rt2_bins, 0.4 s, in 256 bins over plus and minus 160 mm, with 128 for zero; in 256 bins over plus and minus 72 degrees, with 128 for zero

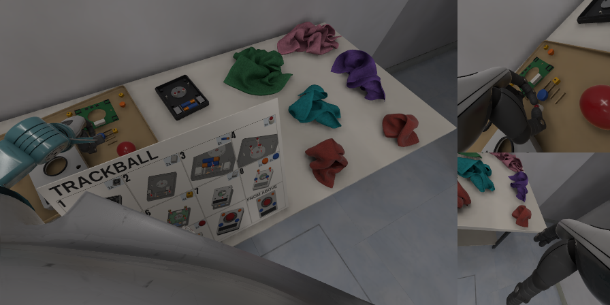R 392 -410 189, 0 0 -100, 100 0 0, 96, tips 15 -12 123, 21 106 124, 4 106 125. L 300 500 45, 4 5 -100, -71 -70 -6, 1, tips 18 -34 107, 21 -56 109, 6 -45 63. Base. Head 20 60. Camera 123 23 569, 47 17 -87, 34 -94 0

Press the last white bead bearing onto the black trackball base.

0 128 128 128 128 128 128 0 128 128 128 128 128 128 128 128 128 211 100 128 127 127 81 255 128 128 128 128 128 128 128 128 128 128 128 128 128 128
